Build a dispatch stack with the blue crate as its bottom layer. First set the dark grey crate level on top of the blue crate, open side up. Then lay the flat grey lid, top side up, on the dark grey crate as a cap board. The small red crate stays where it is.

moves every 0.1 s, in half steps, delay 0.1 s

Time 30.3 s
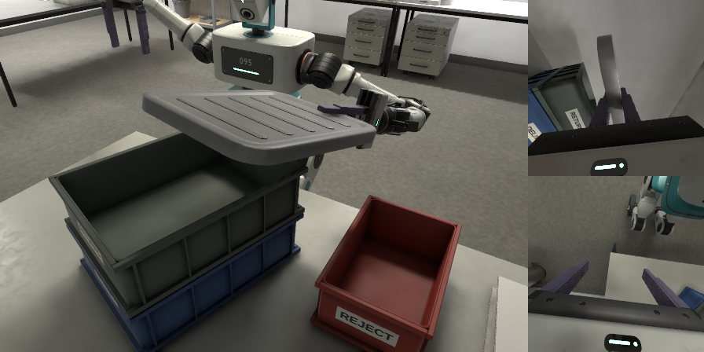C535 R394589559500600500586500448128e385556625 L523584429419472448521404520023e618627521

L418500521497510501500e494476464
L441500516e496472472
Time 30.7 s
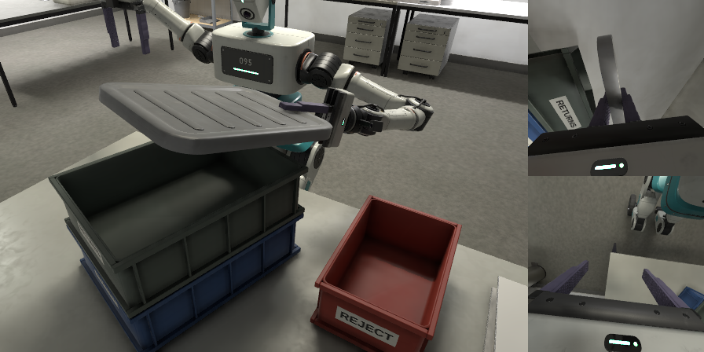C535 R394589559500600500586500448128e385556625 L507584433417471452522404520023e617621515

L489500503e501486494
Le500498500
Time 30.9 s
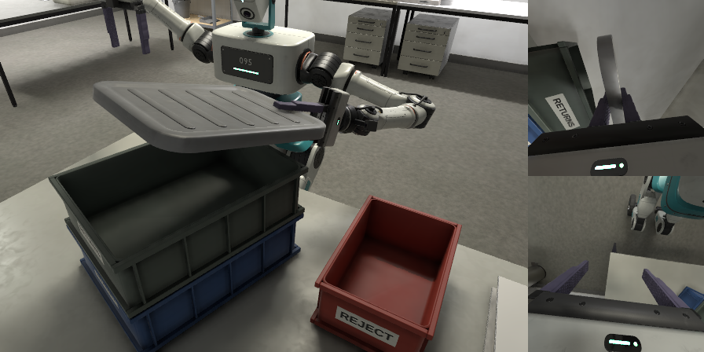C535 R394589559500600500586500448128e385556625 L506584433417471453522404519023e617620514

Le499504502
Le499508502
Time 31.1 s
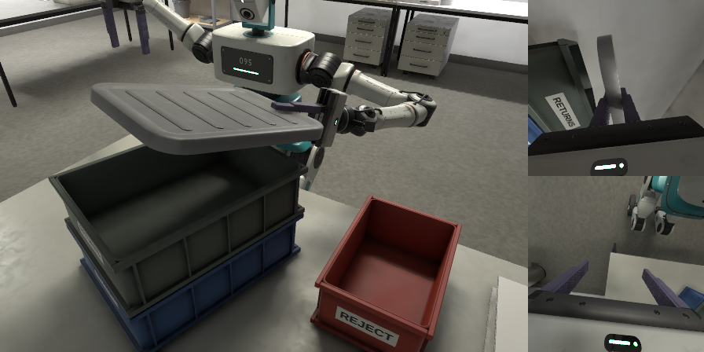C535 R394589559500600500585500448128e385556625 L505584433416472453522404519023e617618514

L503496502499500502500e499510502
Le499508502
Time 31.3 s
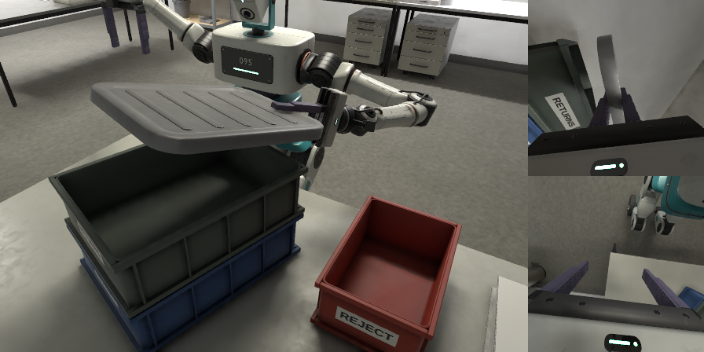C535 R394589559500600500585500448128e385557625 L505584433416472453522404519023e617618514

Le499508502
Le497510501
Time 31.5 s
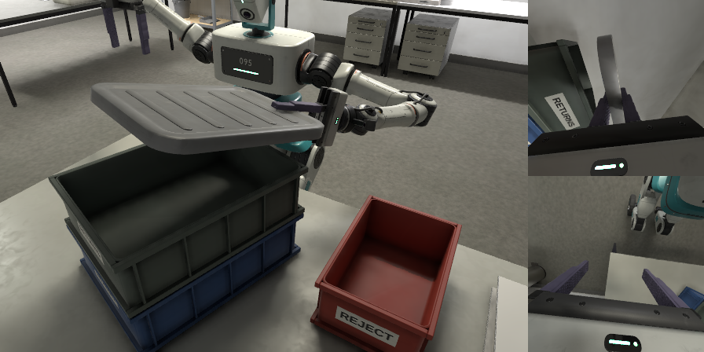C535 R394589559500600500586500448128e385556625 L505584433416472453521404519023e617618514

L502498501e499508502
L500500500499500502500e503496502
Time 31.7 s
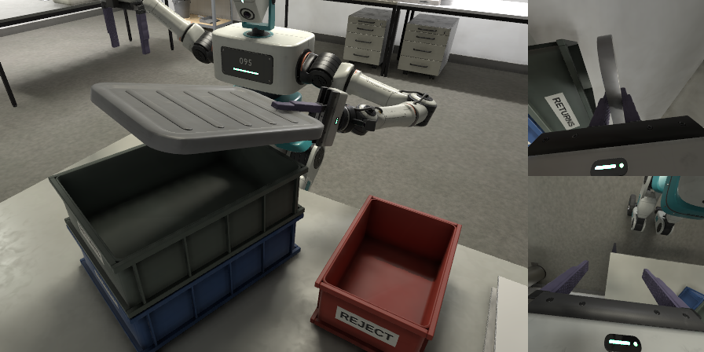C535 R394589559500600500586500448128e385556625 L505584433416472453522404519023e617618514

L500508500501500498500e505488503
L500516500506500494500e505482503
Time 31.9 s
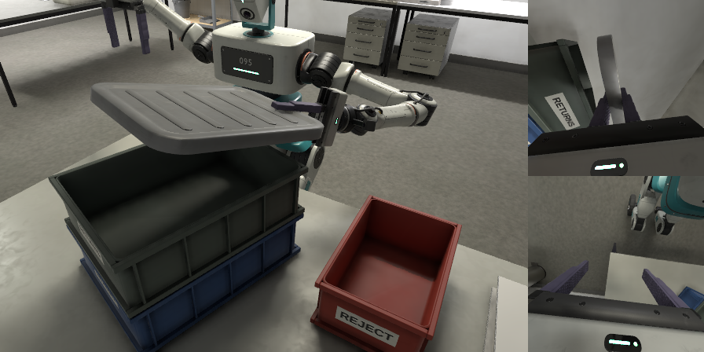C535 R394589559500600500586500448128e385556625 L505585433416472453521404519023e617616514

L500522500508500491500e511474509
L502526501509500489500e509468508
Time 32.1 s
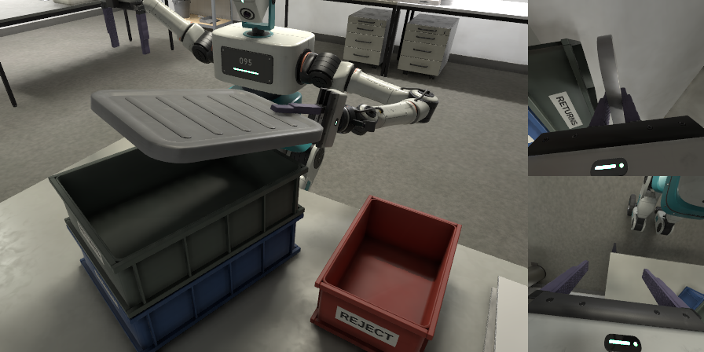C535 R394589559500600500585500448128e385556625 L505587433415477452517403516023e618613514

L503526499512500488500e509468508
L503526499512500488500e505470503
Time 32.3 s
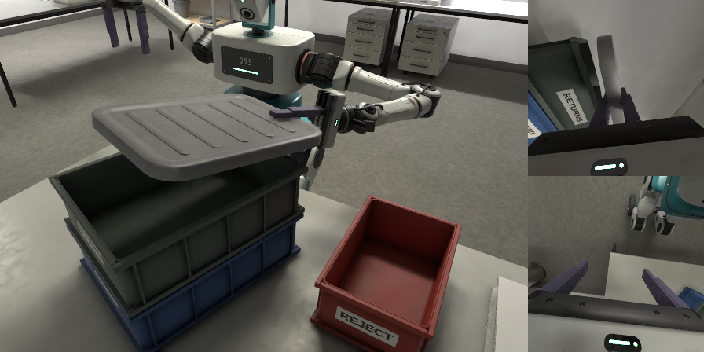C535 R394589559500600500585500448128e385557625 L504591433414484451512401511023e619608515

L503524499509500489500e505472503
Re500498500 L504522500508500491500e502474504
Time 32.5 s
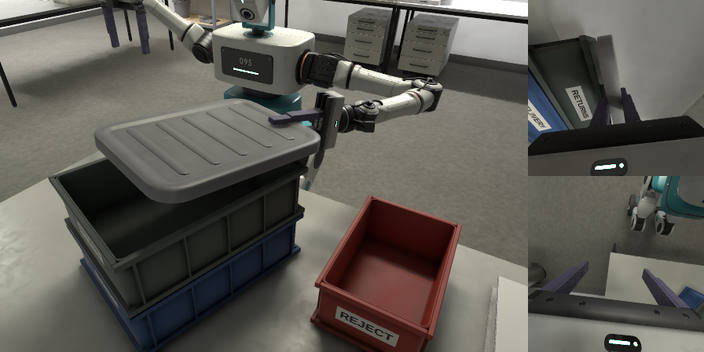C535 R394589559500600500585500448128e385557625 L504594433413490451508401507023e619606515

L503514499509500493500e503482502
L501508498507500497500e501492498
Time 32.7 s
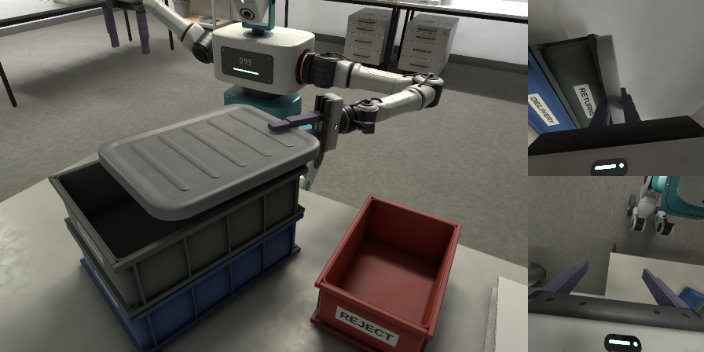C535 R394589559500600500586500448128e385556625 L504597433413496451503400504023e620603515

Le501498498
hold
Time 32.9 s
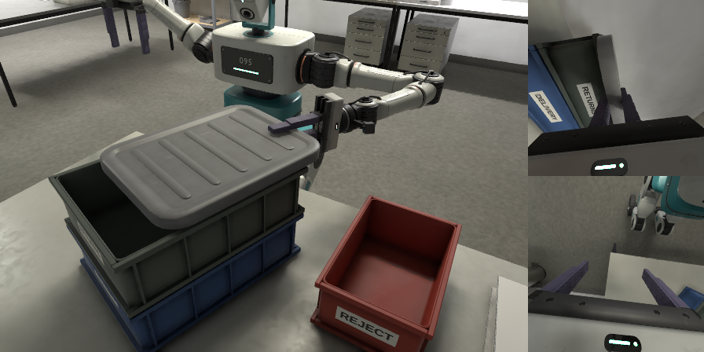C535 R394589559500600500586500448128e385556625 L504598433413498451502400501023e620602515

L500504500
hold
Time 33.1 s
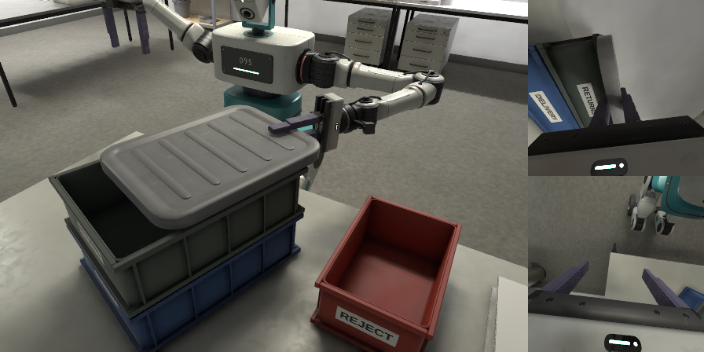C535 R394589559500600500586500448128e385556625 L504598433413498451502400501023e620602515

hold
L500500500498500503500
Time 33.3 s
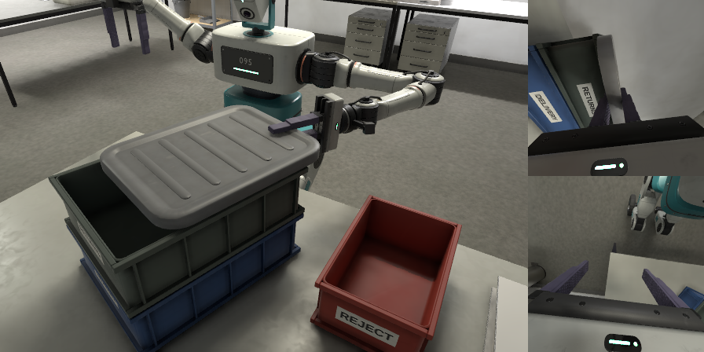C535 R394589559500600500586500448128e385556625 L504598433413498451502400501023e620602515

hold
hold
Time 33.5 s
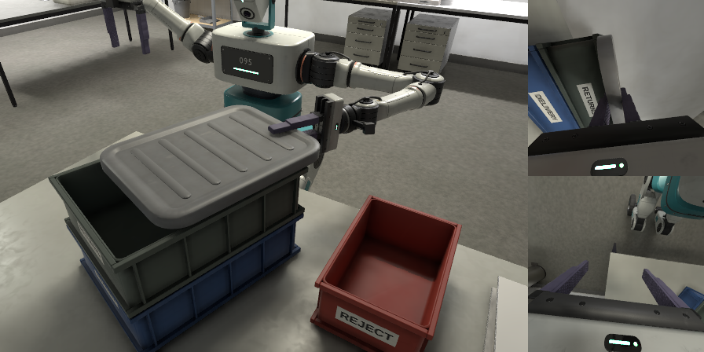C535 R394589559500600500586500448128e385556625 L504598433413497451502400502023e620603515

hold
L500500500501500498540
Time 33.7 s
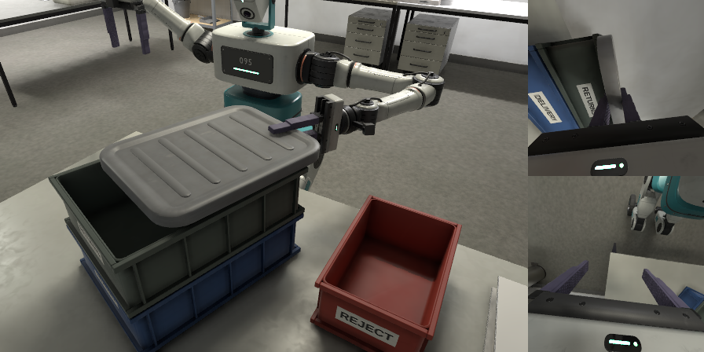C535 R394589559500600500586500448128e385556625 L504598433413497451503400502023e620603515

L500500500501500498540
L500500500501500498540
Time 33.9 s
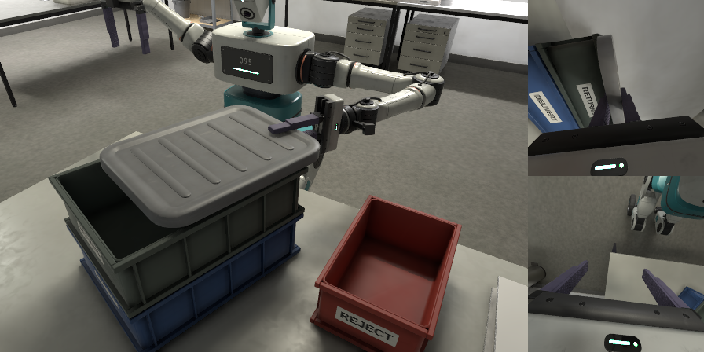C535 R394589559500600500586500448128e385556625 L504598433413498451502400501023e620602515

L500500500500500500540
L500500500500500500540
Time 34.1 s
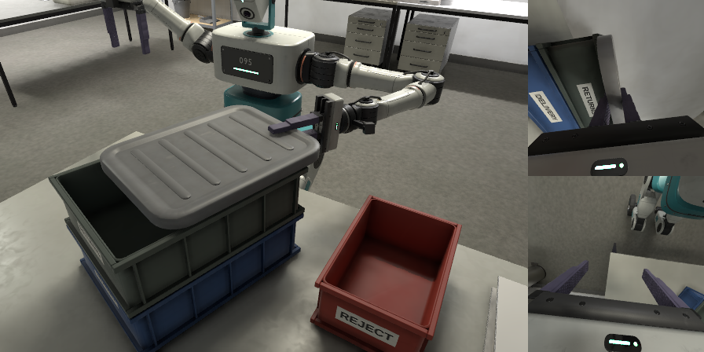C535 R394589559500600500586500448128e385556625 L504598433413498451501400501023e620602515

L500500500500500500540
L500500500500500500540
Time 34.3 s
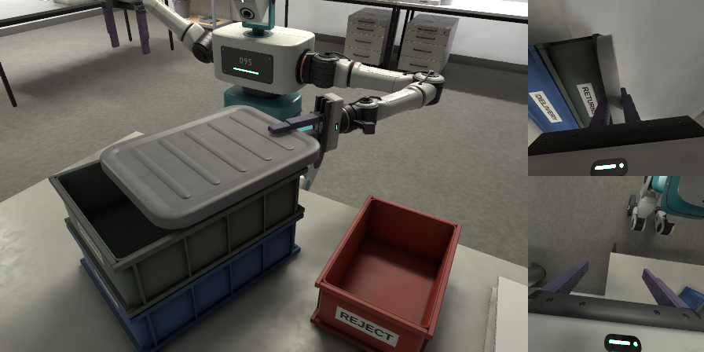C535 R394589559500600500586500448128e385556625 L504598433413498451501400501023e620602515

L500500500500500500533
hold
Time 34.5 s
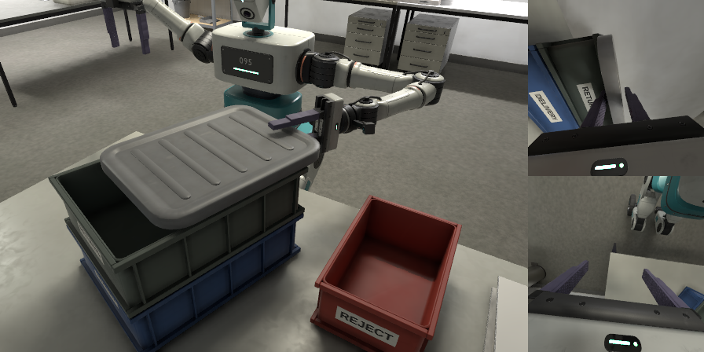C535 R394589559500600500586500448128e385556625 L504598433413498451502400501053e620602515

L500500500
hold
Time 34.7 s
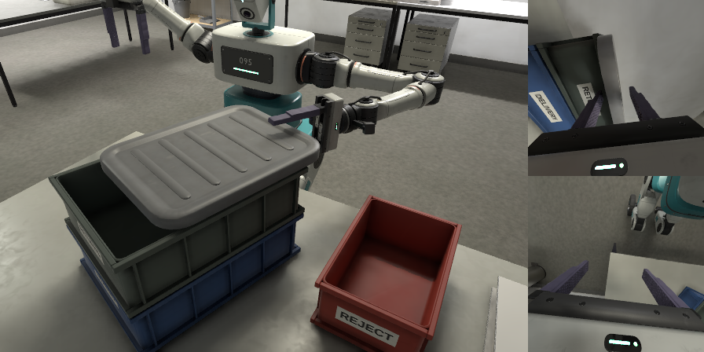C535 R394589559500600500586500448128e385556625 L504598433413498451502400501063e620602515

hold
hold
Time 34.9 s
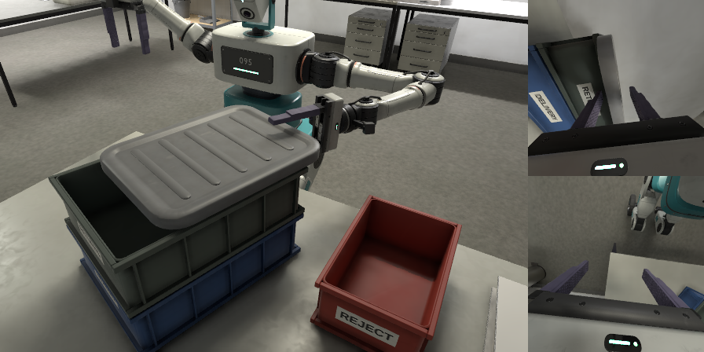C535 R394589559500600500586500448128e385556625 L504598433413498451502400501064e620602515

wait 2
L513502510503500495500
L528506524506500490500
